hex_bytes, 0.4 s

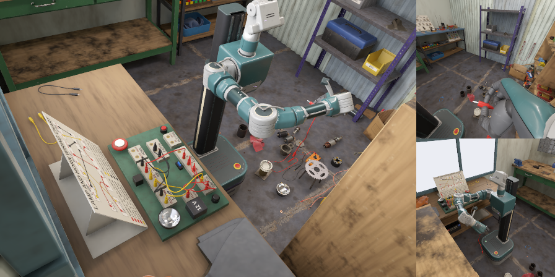R 585 851 1019, -40 85 35, 66 1 75, 0, tips 18 35 106, 20 56 108, 7 45 63, -10 43 56, -22 42 50. Base. Camera 1791, 10 74 67, 99 -14 0

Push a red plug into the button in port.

8517F878B800800800FFF800800800800800800800800800800800800800800800800800800
